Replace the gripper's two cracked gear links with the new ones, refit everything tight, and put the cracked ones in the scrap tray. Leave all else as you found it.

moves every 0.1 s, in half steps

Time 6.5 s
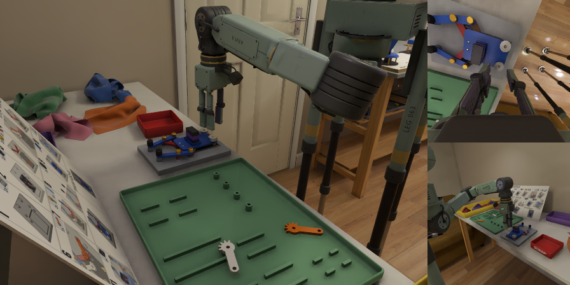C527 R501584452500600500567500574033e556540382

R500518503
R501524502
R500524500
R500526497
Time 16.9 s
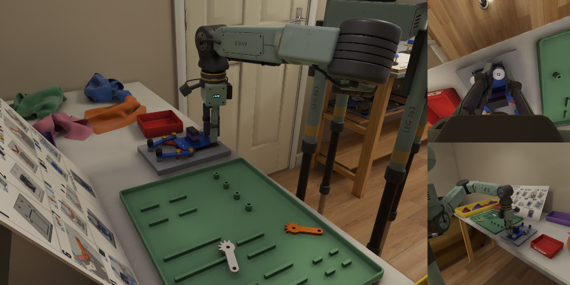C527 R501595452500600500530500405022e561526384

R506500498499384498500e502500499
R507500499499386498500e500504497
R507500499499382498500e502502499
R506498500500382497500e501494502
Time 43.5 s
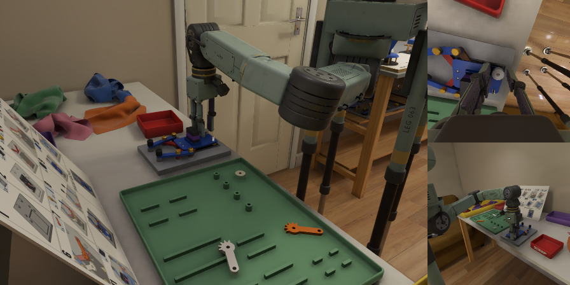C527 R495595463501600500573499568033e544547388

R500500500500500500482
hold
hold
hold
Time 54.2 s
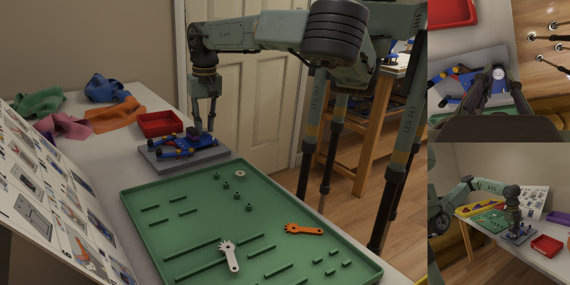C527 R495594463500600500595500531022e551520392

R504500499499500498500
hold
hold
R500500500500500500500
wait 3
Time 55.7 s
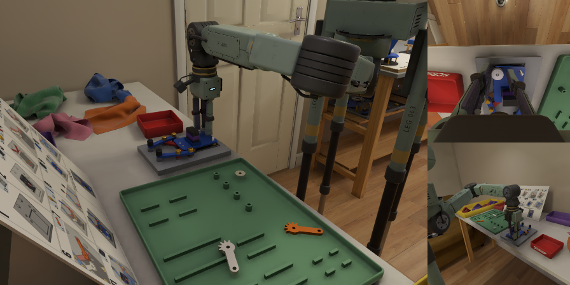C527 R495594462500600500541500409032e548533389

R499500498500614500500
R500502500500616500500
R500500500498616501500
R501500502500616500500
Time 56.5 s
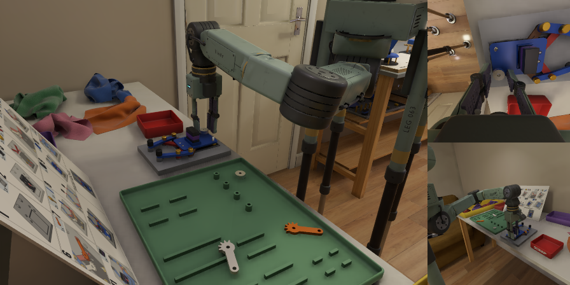C527 R495594462500600500405500468032e544546388

R500502500500616500500e503488500
R500502500500618500500
R501500502500616500500
R501500502500618500500e498500501
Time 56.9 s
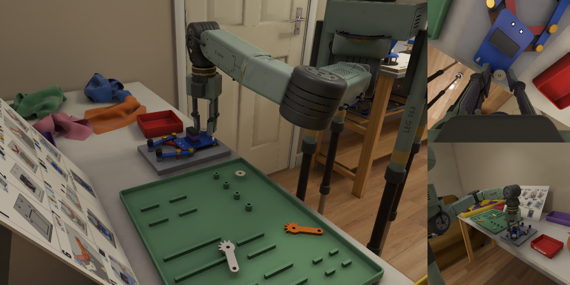C527 R495594462500600500413500549032e544547388

R501500502500616500500e501486502
R502500499500618500500
R502500499500618500500
R500500500500618500500e503496497
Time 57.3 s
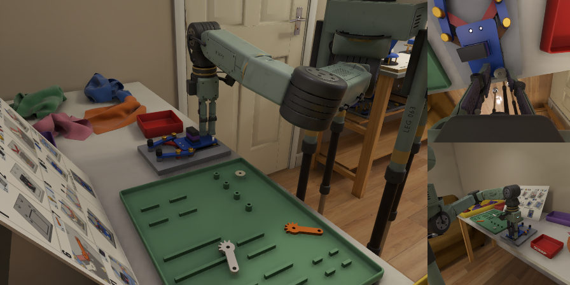C527 R495594462500600500479500598032e544547388

R500500503500618500500e501484502
R500498500500614500500
R502500499500618500500
R500500497500608500500
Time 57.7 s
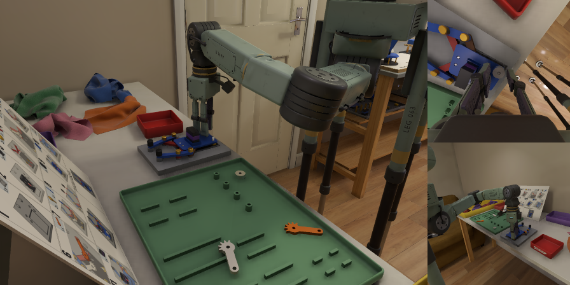C527 R495594462500600500558500582032e544547388

R500500500500568500500
R498500501500520500485
R498500501500458500500
R500500500500410500500
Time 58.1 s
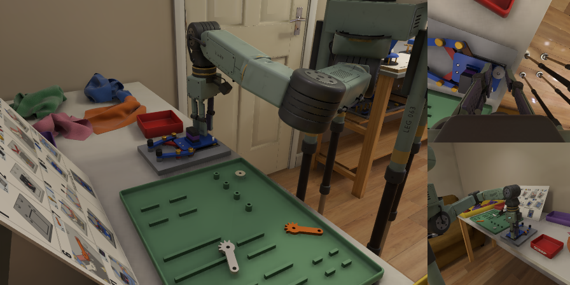C527 R495594463500600500557500582024e544548388

R500500500500388500500
R500500500500386500500
R500500500500384500500
R500500497500380500492
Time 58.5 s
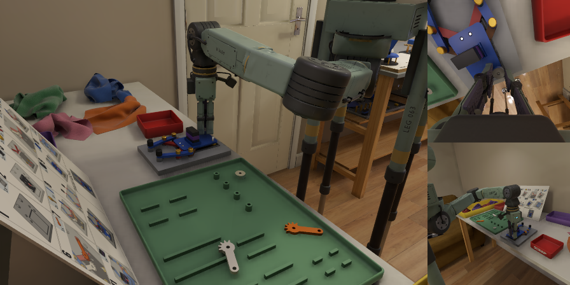C527 R495594463500600500479499598023e545542388

R500500497500382500500
R499500496499382498500
R500500494499384498500
R502500493499382498500
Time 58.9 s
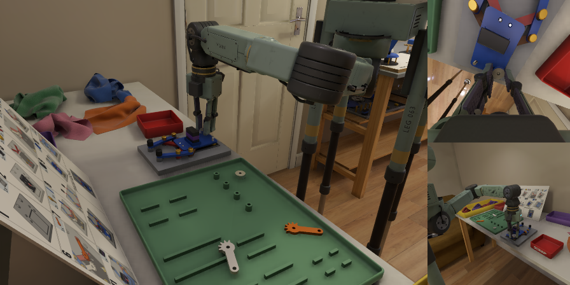C527 R495594463499600501413499549023e547536389

R502500493499384498500
R505502493499384498500
R505502493499382498500e510468505
R506502495499382498500e510470505
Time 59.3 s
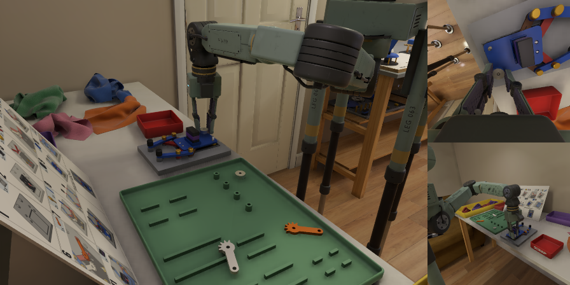C527 R495594463499600501405499468022e549529389

R505502496497384497504e500496500
R505502496497386497500
R507502496500382497500e503490503
R507500496500384497500e503502497
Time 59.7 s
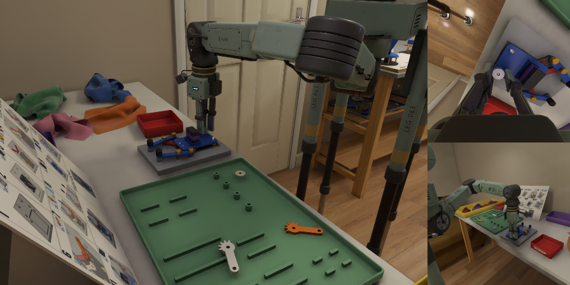C527 R495594463499600500460500408022e549526390

R507500496500382497500e503498500
R506500498500382497500e499508498
R506500498499386498500e500500500
R506500498500384497500e500494503
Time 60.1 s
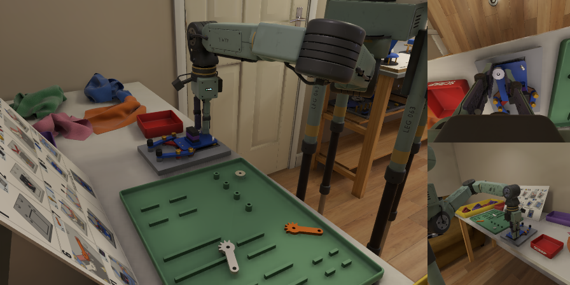C527 R495594463499600500540501409022e549527390

R506500498500382497500e498500501
R504500499499382498500e500494503
R504500499499382498500e497508500
R504500499500384497500e498502501
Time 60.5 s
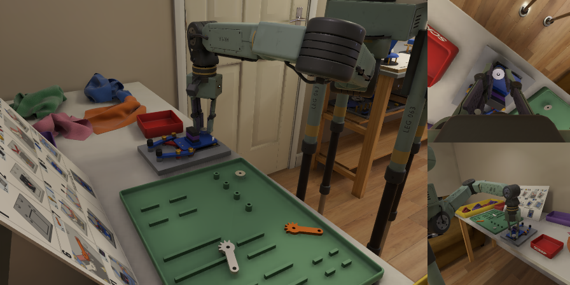C527 R495594463499600500595501469022e549527390

R504500499500384497500
R504500499499390498500
R504500499499428498500
Re501496502
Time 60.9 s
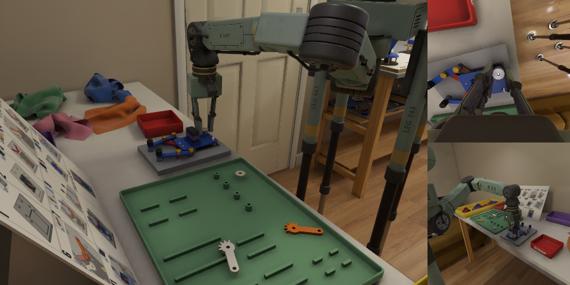C527 R495594463500600500595500531022e550522392

hold
hold
R500500500500500500500
hold
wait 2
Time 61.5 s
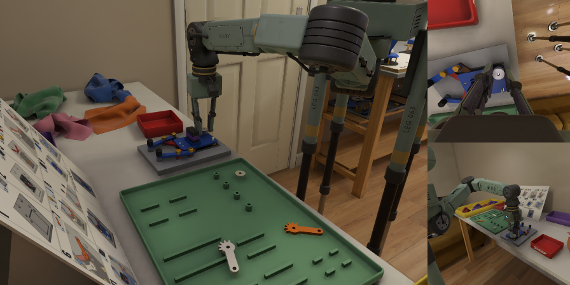C527 R495594463500600500595500532022e550523391

R502500499499548498514
R503500497499594498511
R503500497500616500500
R502500499500616500500
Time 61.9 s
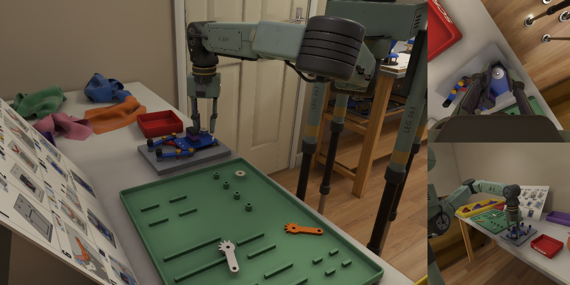C527 R495594462500600500598500479033e549527390

R500500500500616500500e489544491
R499500498500614500500
R499502498500616500500
R500502500500616500500
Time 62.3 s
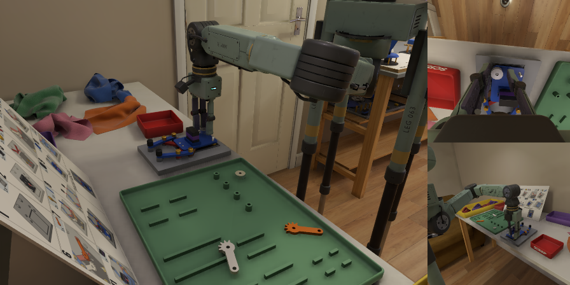C527 R495594462500600500550500413033e547536388

R501500502500616500500
R500500500500616500500e492536497
R500500500500616500500
R500500500500616500500
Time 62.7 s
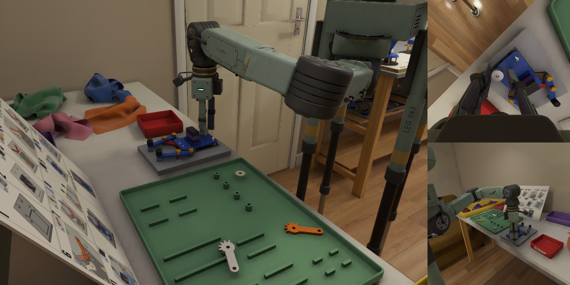C527 R495594462500600500470500405033e546543388

R498500501500616500500
R500502503500618500500
R500502500500616500500e498500501
R500500500500614500500e501488502
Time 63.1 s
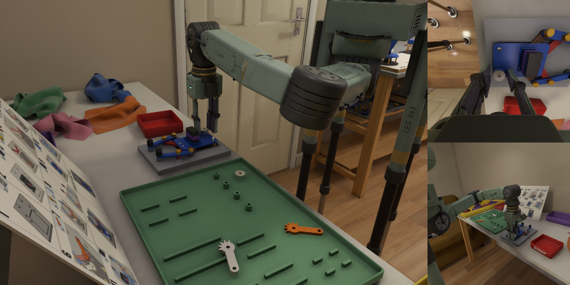C527 R495594462500600500409500458033e545546388

R500498500500618500500
R498500501500618500500
R500500500500614500500e501490502
R500500500500618500500
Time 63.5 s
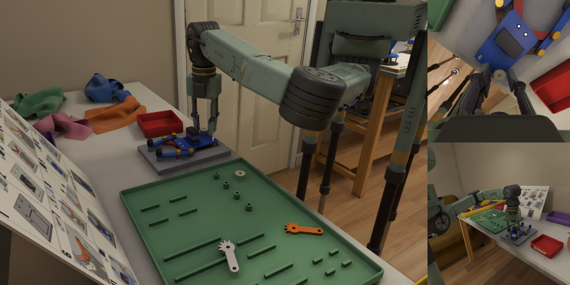C527 R495594462500600500408500539033e544546388

R500500500500618500500
R500500500500616500500e497512500
R500500500500614500500e503486500
R503500500500618500500
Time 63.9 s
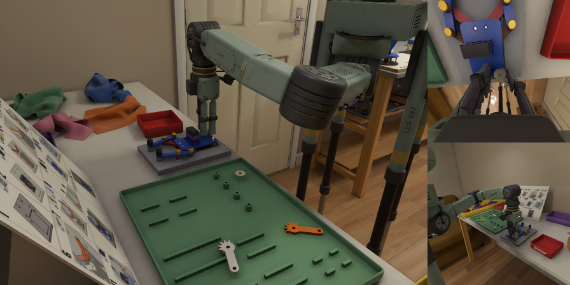C527 R495594462500600500468500595033e544545388

R503500500500616500500
R500502500502616499500
R498502501500614500500
R500502500500610500500
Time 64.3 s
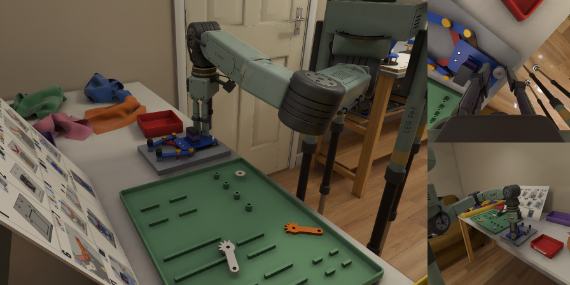C527 R495594462500600500549500587033e544550388

R501500502500568500500
R500500500500520500485
R500500500500458500500
R499500498500412500500
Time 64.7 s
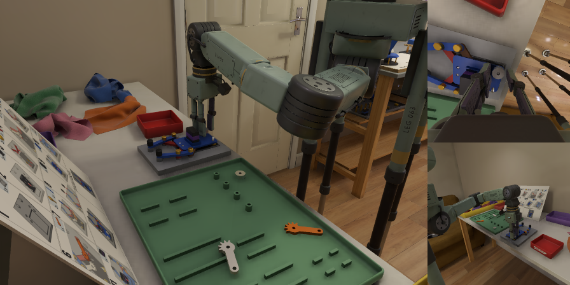C527 R495594463500600500564500577028e544550388

R499500498500388500500
R499500498500384500500
R499500498500384500492
R499500498500382500500
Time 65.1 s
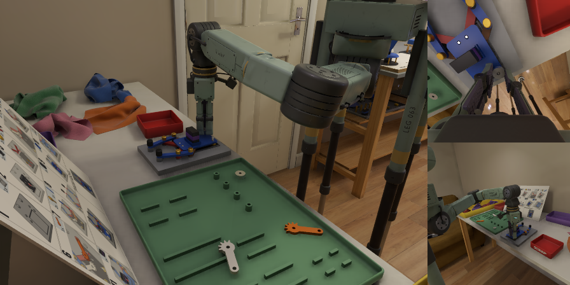C527 R495594463500600501489499599023e545545388

R499500496499382498500
R500500494499382498500
R499500493499384498500
R500500494499384498500
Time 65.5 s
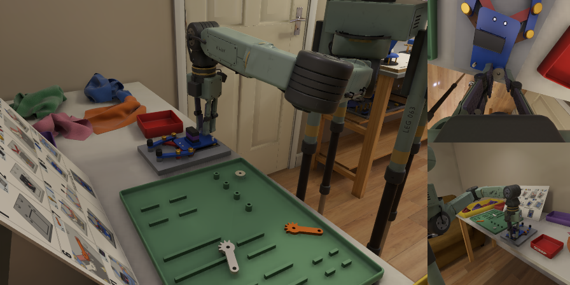C527 R495594463500600501418499558022e546539388

R502500493497384500500
R503500492497384500504
R505500493499382498500
R505500493499382498500e510468505
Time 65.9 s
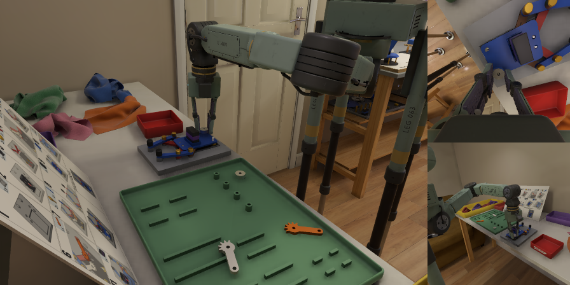C527 R495594463499600501402499479022e548532389

R505500493497382497500
R506500495497384497500e506484500
R506500495499382498500e503496500
R506502495499384498500e506488500
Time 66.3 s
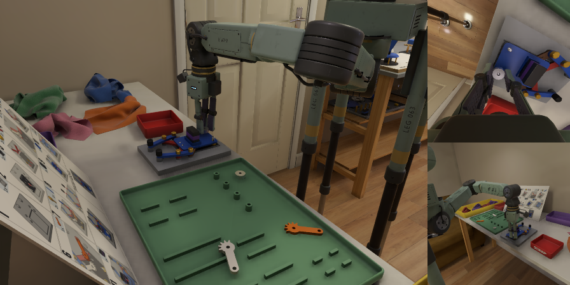C527 R495594463499600501451500413022e549528390

R506500495499382498500e503496500
R507500496497382497500e500494503
R507500496497384497500e499504498
R507502496499386498500e498502501
